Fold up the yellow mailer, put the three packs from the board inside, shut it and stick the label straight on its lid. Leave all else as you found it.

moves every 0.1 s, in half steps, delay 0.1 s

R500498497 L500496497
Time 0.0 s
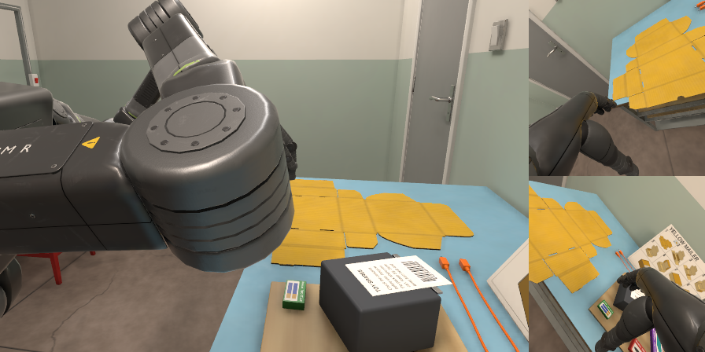C517 R495539384500600500597500522096t515488623i521606624m504606625r487607622l472604602e493519307 L468543504500600500402500478096t515512623i521394624m504394625r487393622l472396602e393551507

B500502499
B499507495
L497498500 B498514489
B497522484
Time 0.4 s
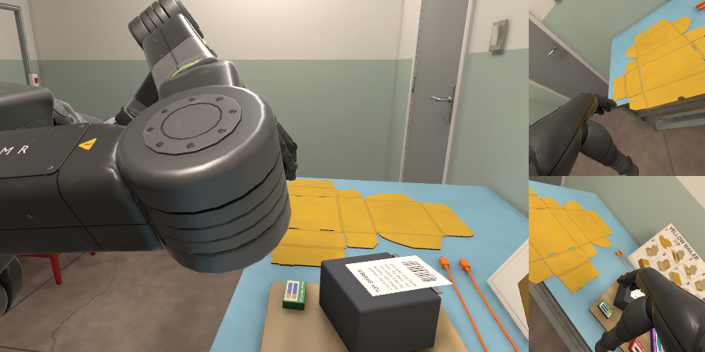C517 R495540384499600500598501521096t515488623i521606624m504606625r487607622l472604602e492519308 L469542505500600500402500479096t515512623i521394624m504394625r487393622l472396602e394551508

B496529479
B495535474
R497498500 B495541469
B494546466
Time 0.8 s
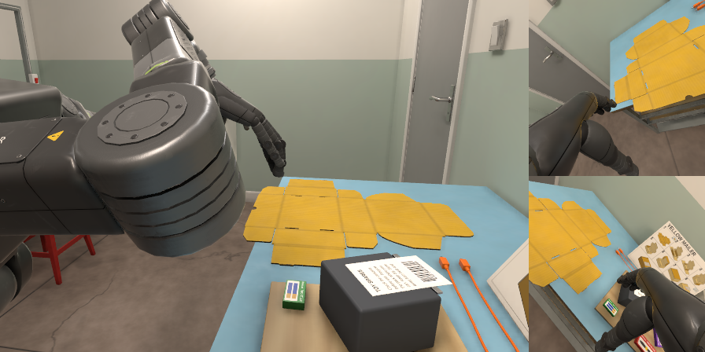C517 R490539389500600500599500514096t515488623i521606624m504606625r487607622l472604602e484519313 L474542512500600500401500486096t515512623i521394624m504394625r487393622l472396602e398551519

B494550463
B494555459
B493559456
B493561455
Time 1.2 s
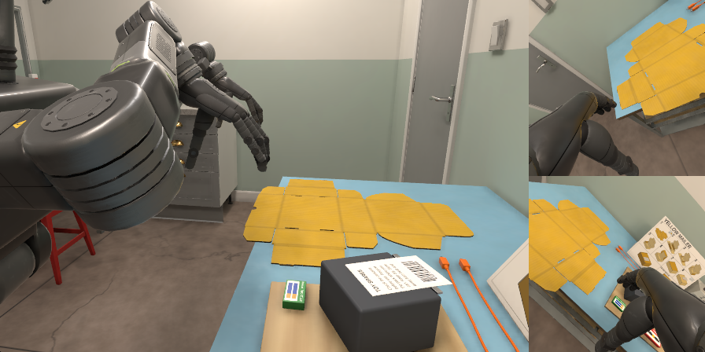C517 R484539399500600500600500503096t515488623i521606624m504606625r487607622l472604602e470518323 L482542522500600500400500498096t515512623i521394624m504394625r487393622l472396602e408551538

B493563453
B493564453
B493564453
B493562454
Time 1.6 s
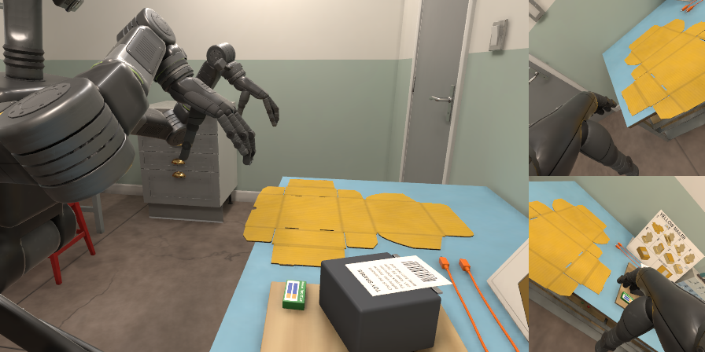C517 R479539412500600500599500488096t515488623i521606624m504606625r487607622l472604602e453519338 L495543534500600500401500512096t515512623i521394624m504394625r487393622l472396602e423551559

B493561455
B493559456
B493555458
B494552461
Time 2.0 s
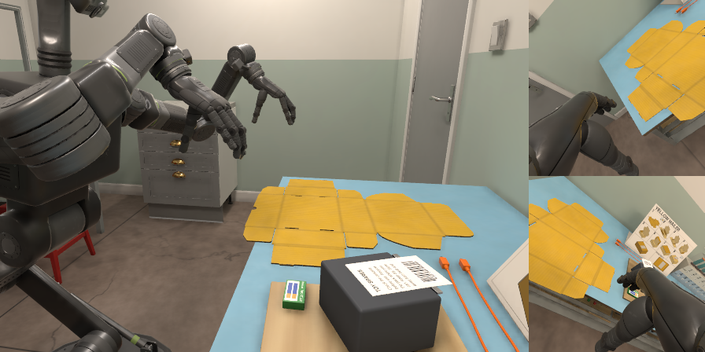C517 R475539424500600500597500475096t515488623i521606624m504606625r487607622l472604602e440519355 L508543543500600500403500526096t515512623i521394624m504394625r487393622l472396602e440551578

B495548465
B495542469
B495536473
B496530478
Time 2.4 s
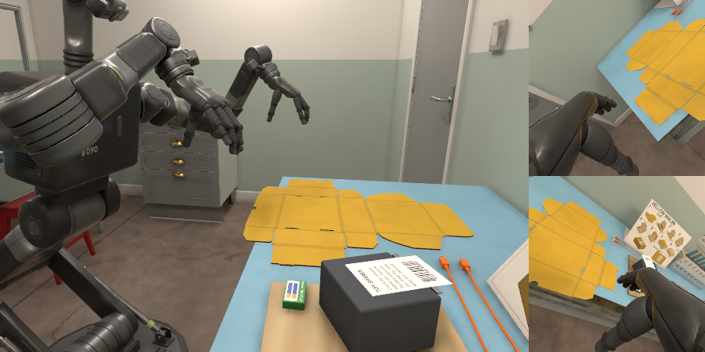C517 R474539433499600500594500466096t515488623i521606624m504606625r487607622l472604602e431519369 L518543548500600500406500535096t515512623i521394624m504394625r487393622l472396602e456551591

B497524482
B498516488
B498509493
hold
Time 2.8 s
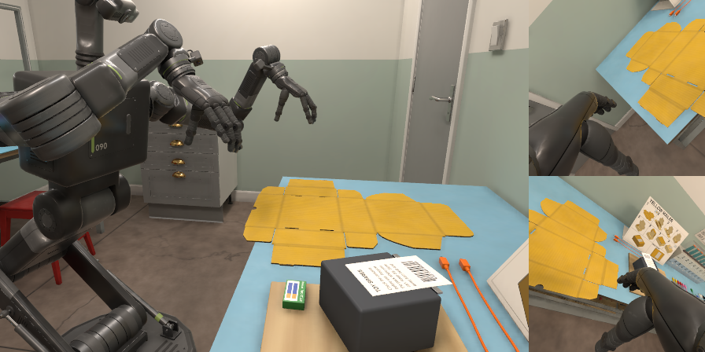C517 R474539438499600500592500460096t515488623i521606624m504606625r487607622l472604602e427519377 L524543551500600500408500540096t515512623i521394624m504394625r487393622l472396602e465551597

hold
hold
hold
hold
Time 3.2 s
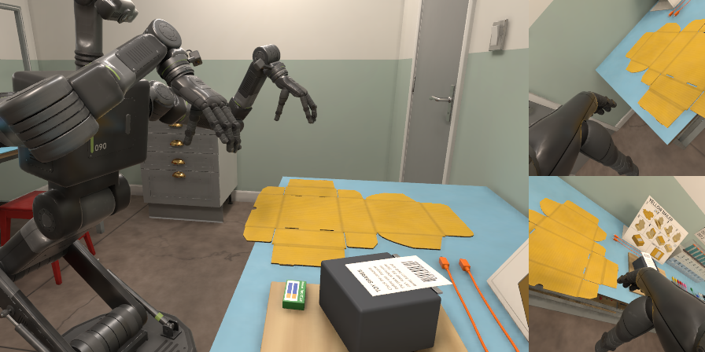C517 R473539438500600500592500460096t515488623i521606624m504606625r487607622l472604602e426519377 L524542550500600500408500540096t515512623i521394624m504394625r487393622l472396602e465551598

L497498500
hold
hold
hold
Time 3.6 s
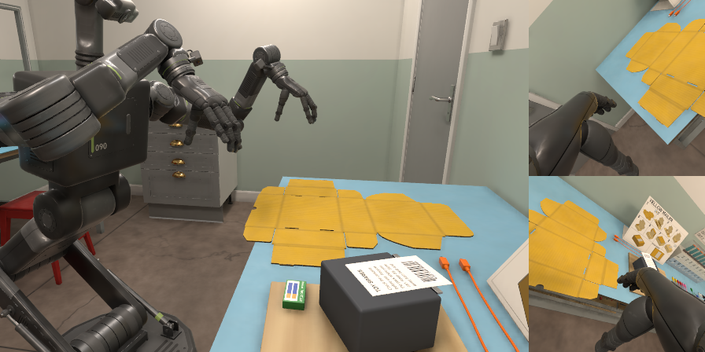C517 R473539438499600500592500460096t515488623i521606624m504606625r487607622l472604602e426519378 L524543551500600500408500540096t515512623i521394624m504394625r487393622l472396602e465551598

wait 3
R499502504503500502500
R501506508508500506500
R504512515516502509500e503504502
R507516520520502513500e503504502
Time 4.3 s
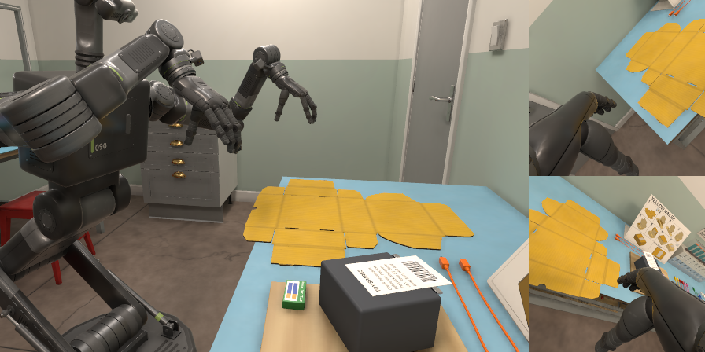C517 R474540439498600502592503460096t515488623i521606624m504606625r487607622l472604602e427519378 L524543551500600500408500540096t515512623i521394624m504394625r487393622l472396602e465551598

R510520527524504515500e505506504
R511522536530506520500e510512510
R513524542538508523500e508514509
R517524548542510527500e510518507
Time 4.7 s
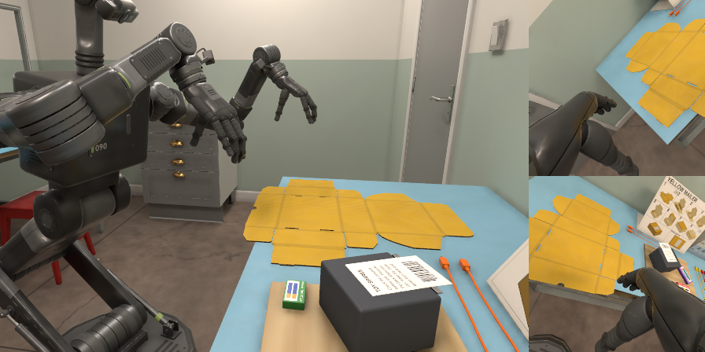C517 R476544445487597519589520459096t515488623i521606624m504606625r487607622l472604602e428521379 L524542551500600500408500540096t515512623i521394624m504394625r487393622l472396602e465551598

R519522552549514529500e510518510
R524518558553520532500e512522511
R530510560559526534500e512522511
R539506561564532538500e512526511
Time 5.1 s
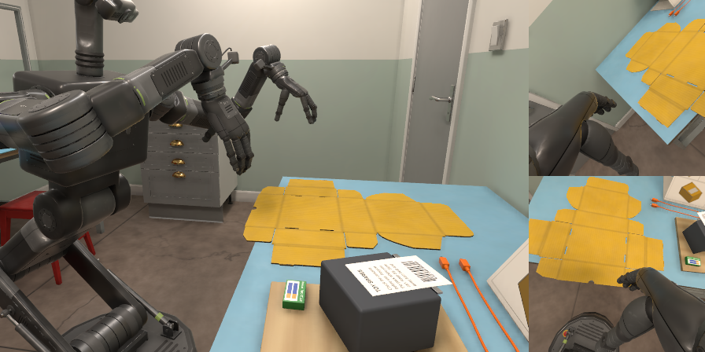C517 R479548457472582550579550463096t515488623i521606624m504606625r487607622l472604602e430524381 L524543551500600500408500540096t515512623i521394624m504394625r487393622l472396602e465551598

R553498559569538541500e512528514
R568490553572546544500e512530517
R585484540574552548500e512532517
R603482522577560550500e512534517
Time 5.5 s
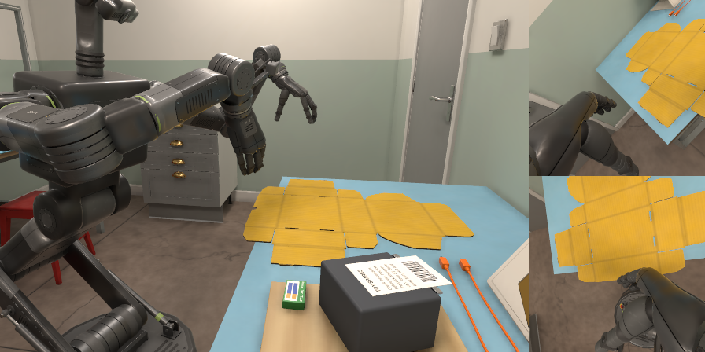C517 R490547471472541587552583477096t515488623i521606624m504606625r487607622l472604602e433529384 L524543551500600500408500540096t515512623i521394624m504394625r487393622l472396602e465551598

R627482500581568553500e511534518
R645488473579576554500e510536520
R659502441580584557500e509538522
R662520409580588560500e509538522
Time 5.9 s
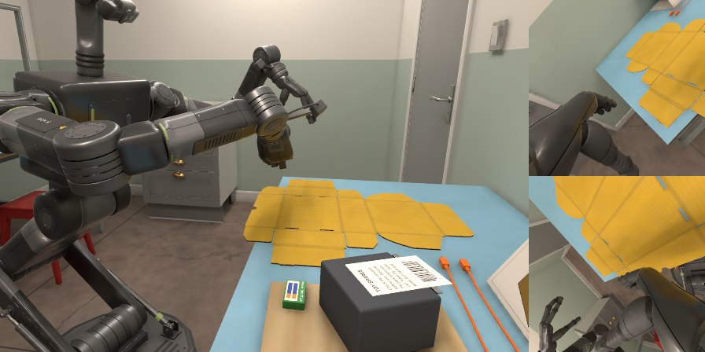C517 R512543473503492600520598508096t515488623i521606624m504606625r487607622l472604602e435536387 L524543551500600500408500540096t515512623i521394624m504394625r487393622l472396602e465551598

R650534392579586564500e509530522
R618534398577576567500e508518519
R582522426577560570500e509502514
R551510458579546571500e509488512
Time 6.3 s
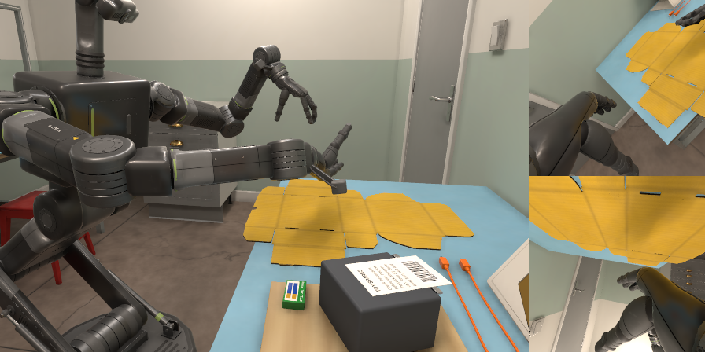C517 R547547452571460558496580560096t515488623i521606624m504606625r487607622l472604602e437542392 L524543551500600500408500540096t515512623i521394624m504394625r487393622l472396602e465551598

R531504485581532573500e510480510
R520500497582526574500e510472510
R513508502582524574500e510472507
R509512502581524573500e508470509
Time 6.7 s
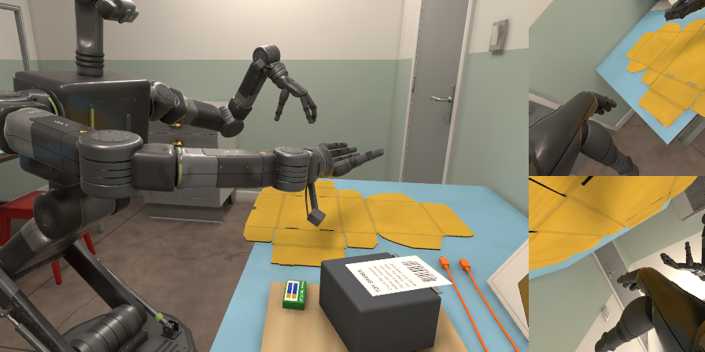C517 R556549446595478522488538592096t515488623i521606624m504606625r487607622l472604602e439538393 L524542551500600500408500540096t515512623i521394624m504394625r487393622l472396602e465551598

R506520499582526574500e508470509
R505516496582528574500e507468510
R510508493582536571500e509468512
R521484486576546562500
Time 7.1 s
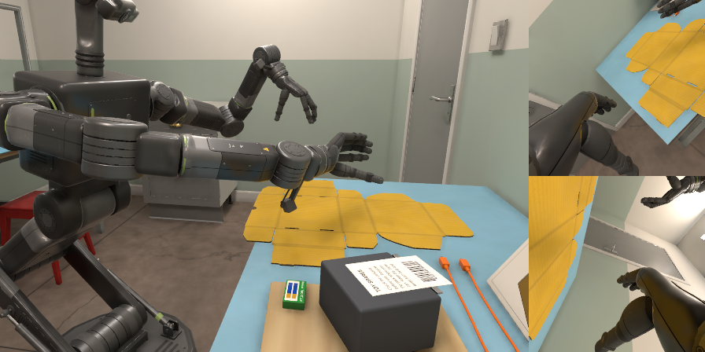C517 R559555445596527503505472596096t515488623i521606624m504606625r487607622l472604602e440532395 L524543551500600500408500540096t515512623i521394624m504394625r487393622l472396602e465551598

R524462481559550549500
R522442481538548533500
R514436481522542524500
R507438478514538521500e508490519
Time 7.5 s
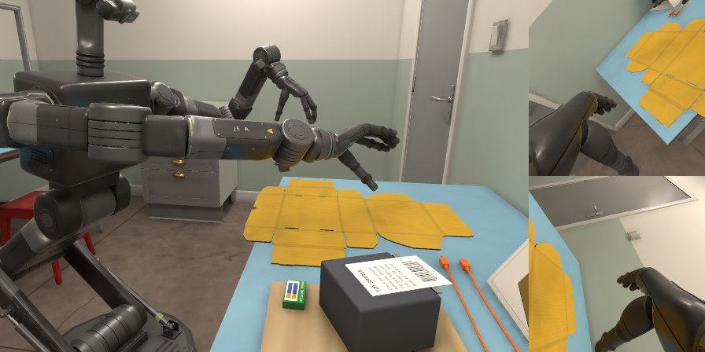C517 R563552442582558495543445572096t515488623i521606624m504606625r487607622l472604602e442527397 L524543551500600500408500540096t515512623i521394624m504394625r487393622l472396602e465551598

R498444476513534522500e511494518
R488462473514532528500e508496516
R482480464516532532500e506494515
R477498458517532535500e506492512
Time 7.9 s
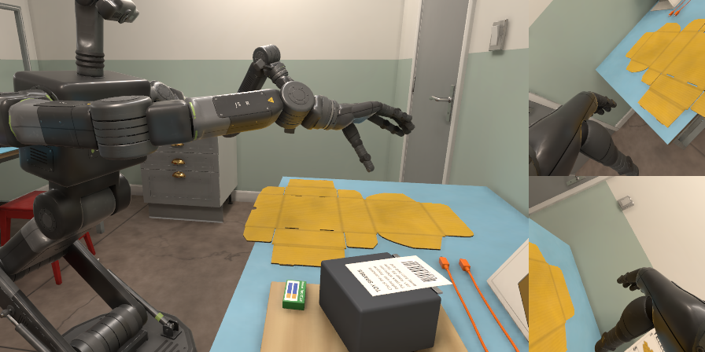C517 R563542437565574483571448548096t515488623i521606624m504606625r487607622l472604602e443525400 L524543551500600500408500540096t515512623i521394624m504394625r487393622l472396602e465551598

R471518451519532539500e503494510
R467534448519532542500
R461542446521532543500
R455548447521530543500
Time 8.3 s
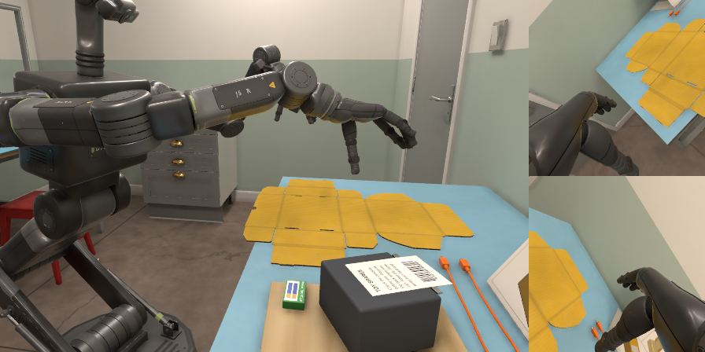C517 R557545428540590481590465525096t515488623i521606624m504606625r487607622l472604602e444524401 L524543551500600500408500540096t515512623i521394624m504394625r487393622l472396602e465551598

R453548450520528540500
R455544457517526538500
R456538465517524535500
R459530472515520531500e502492504
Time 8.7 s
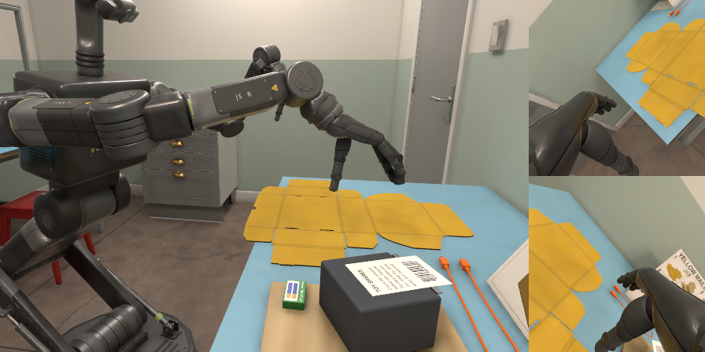C517 R548556418510599490599490503096t515488623i521606624m504606625r487607622l472604602e443524401 L524543551500600500408500540096t515512623i521394624m504394625r487393622l472396602e465551598

R462522477512516527500
R469516482510514520500
R475510486506510515500
R482508491504506511500
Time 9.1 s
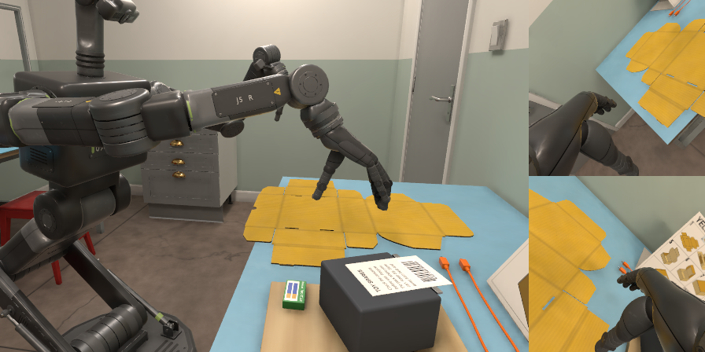C517 R541561414492600498599507491096t515488623i521606624m504606625r487607622l472604602e443523401 L524543551500600500408500540096t515512623i521394624m504394625r487393622l472396602e465551598

R489502494502504507500
hold
R496498499
hold
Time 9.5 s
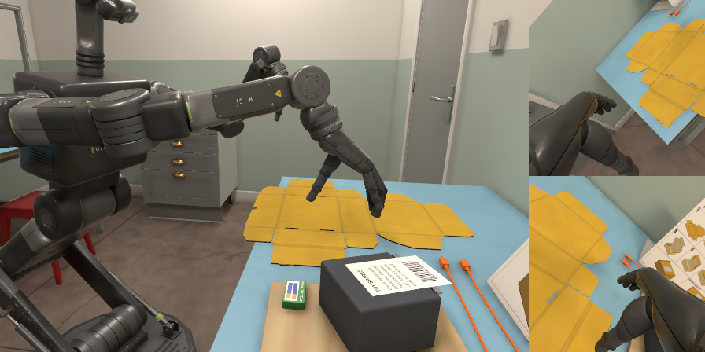C517 R538562413486599502598514487096t515488623i521606624m504606625r487607622l472604602e444523401 L524543551500600500408500540096t515512623i521394624m504394625r487393622l472396602e465551598

hold
hold
hold
R496496499
R494494498
